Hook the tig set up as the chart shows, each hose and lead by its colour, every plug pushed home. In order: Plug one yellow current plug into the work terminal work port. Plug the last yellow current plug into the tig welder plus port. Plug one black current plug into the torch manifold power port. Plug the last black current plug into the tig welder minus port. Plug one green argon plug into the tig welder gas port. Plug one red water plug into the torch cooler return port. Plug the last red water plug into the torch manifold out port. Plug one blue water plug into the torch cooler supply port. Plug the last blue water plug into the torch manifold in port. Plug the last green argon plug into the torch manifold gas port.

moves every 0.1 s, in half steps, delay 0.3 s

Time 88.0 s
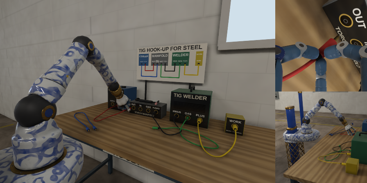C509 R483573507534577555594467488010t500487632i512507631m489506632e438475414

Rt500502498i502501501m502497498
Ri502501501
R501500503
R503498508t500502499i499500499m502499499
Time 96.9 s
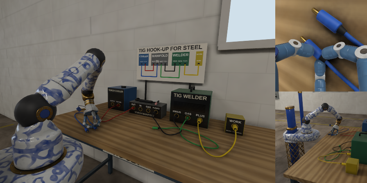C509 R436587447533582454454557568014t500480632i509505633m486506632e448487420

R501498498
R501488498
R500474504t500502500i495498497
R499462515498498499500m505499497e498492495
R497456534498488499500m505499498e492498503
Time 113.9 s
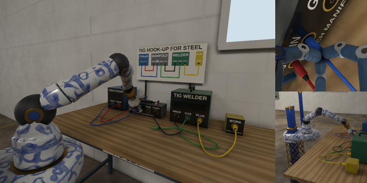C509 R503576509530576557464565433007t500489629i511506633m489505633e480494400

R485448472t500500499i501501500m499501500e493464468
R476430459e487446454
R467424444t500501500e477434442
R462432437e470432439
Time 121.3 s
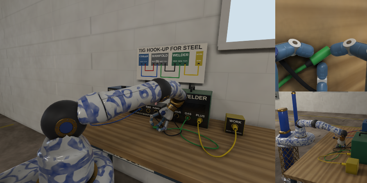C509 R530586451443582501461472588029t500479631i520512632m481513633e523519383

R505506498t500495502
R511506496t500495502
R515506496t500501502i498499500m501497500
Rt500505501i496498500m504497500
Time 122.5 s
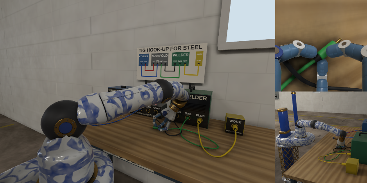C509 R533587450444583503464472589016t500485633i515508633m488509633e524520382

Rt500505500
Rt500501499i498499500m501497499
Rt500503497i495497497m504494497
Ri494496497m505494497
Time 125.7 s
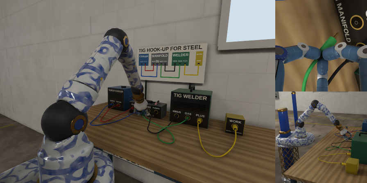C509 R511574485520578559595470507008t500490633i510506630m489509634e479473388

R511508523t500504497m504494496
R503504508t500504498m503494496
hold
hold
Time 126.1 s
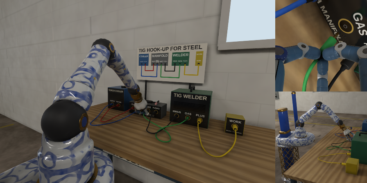C509 R514576494531577555594468491008t500490633i510506630m489509634e463480401

hold
hold
R500498504499506502500
R500496509497512501500
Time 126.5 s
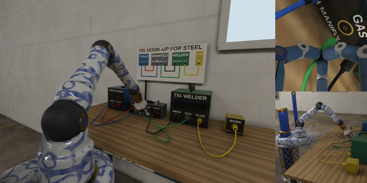C509 R514576494532577556594468491007t500490634i510506630m489509634e462481402

R498494513497516501500
R498492513497516501500
hold
R499498502
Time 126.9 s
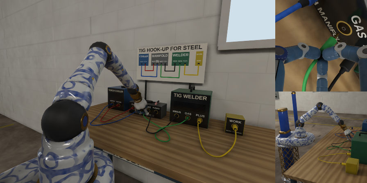C509 R514576495534578553594468486007t500490634i510506630m489509634e459482404

hold
hold
R501500503
R504500506
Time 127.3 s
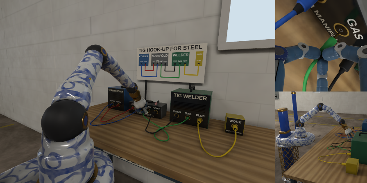C509 R514575496536578550593469481007t500490634i510506630m489509634e454485406

R505498509
R506498510i500501500
R506500510
R506502510
R503500508t500503498m503494497
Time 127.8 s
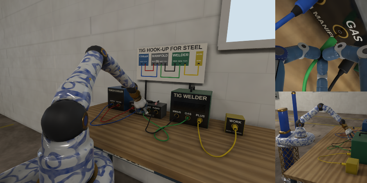C509 R514575498537578550593469481007t500490634i510506630m489509634e454486407

hold
Ri500499500m504494496
Rt500504497m505494496
Rt500506496i498498499m507494495
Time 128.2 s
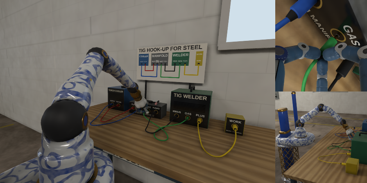C509 R515575499537578550593469481008t500490634i509506630m489509634e454488408

R505498504t500509494i494496496m511492491
R507498508t500512491i491494493m515490488
R509498513
R510500516i494496496
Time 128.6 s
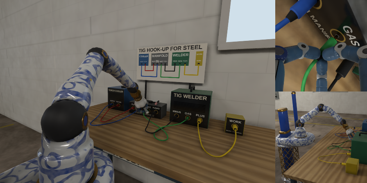C509 R515575499537578550593469481007t500490634i509506630m488508634e454488408

R513498520
R514498520
R512500517
R509498513
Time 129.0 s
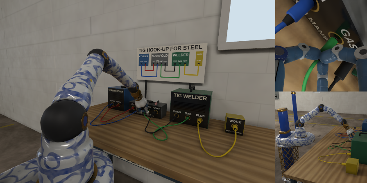C509 R516575501536579550593469481003t500491633i505504627m489509633e455489409

hold
hold
R505498507t500508496i499498500m511491492
R502498501t500490508i513507511m495500505
R500496500t500468514i534519519m476512511
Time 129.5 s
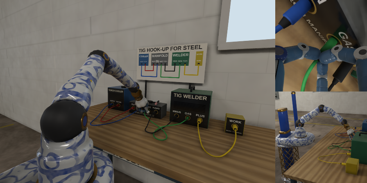C509 R516575502536579550593469482003t500490632i504503627m489509633e456490409

R500494500t500457513i540523518m466518512
R497488496t500466507i533519511m467518509
R497472492500500500500i530516504m481510503
R494456486i530515501m493504501
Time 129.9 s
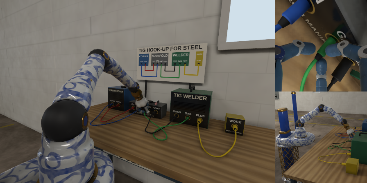C509 R516575502536578550593469481033t500473643i519511640m479513641e456489409

R486442478t500499499i529514499m499501500
R479426461t500499499i525512498
R468414447i511505499
R463410435i494497500
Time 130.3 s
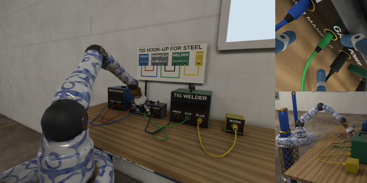C509 R514569498537578551593469481086t500448647i540524647m454527647e454485406

R460412431i488494501
R457418428
R456422427
R460436431i497499500
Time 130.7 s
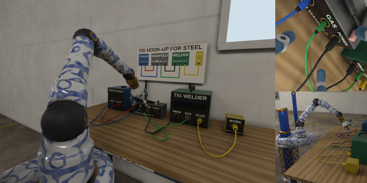C509 R508551487536578551593469481096t500447646i555531646m454527647e447472394

R466452441
R475468456
R482478469
R490490484
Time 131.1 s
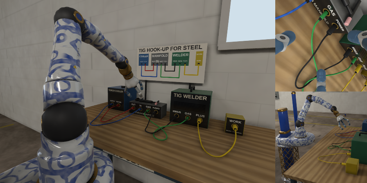C509 R500536472536578551593469481091t500447646i547527646m454527647e441461375

hold
hold
hold
hold
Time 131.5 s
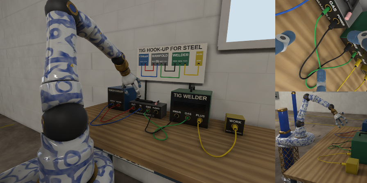C509 R496533467536578550593469481090t500447646i546527646m454527647e440457367

hold
hold
hold
hold
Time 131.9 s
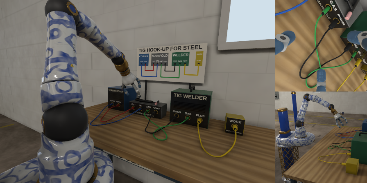C509 R496533467536579550593469481090t500447646i546527646m454527647e440457367

hold
hold
hold
hold
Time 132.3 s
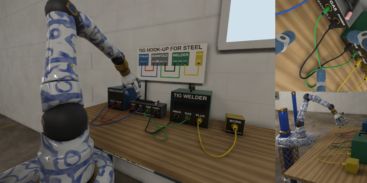C509 R496533467536579550593469481090t500447646i546527646m454527647e440457367

done
